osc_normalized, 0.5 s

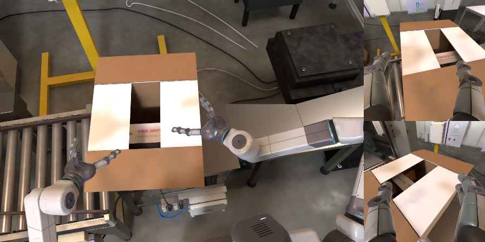R 573 71 512, 74 57 -36, 61 -79 0, 126, tips 0 -75 146, 12 73 147, -12 72 147. L 508 406 513, 81 -34 -47, -39 -92 0, 126, tips 0 75 146, 12 -73 147, -12 -73 147. Camera 38 156 1523, 46 -5 -89, -16 -99 -3

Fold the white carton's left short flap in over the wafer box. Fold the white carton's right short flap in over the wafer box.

[-0.115, -0.085, 0.129, 0.000, 0.000, 0.000, -1.00, 0.000, 0.007, 0.000, 0.000, 0.000, 0.000, 0.000, 0.000, 0.000, -0.132, 0.062, 0.132, -0.003, -0.004, -0.010, -1.00, 0.000, -0.007, 0.000, 0.000, 0.000, 0.000, 0.000, 0.000, 0.000]
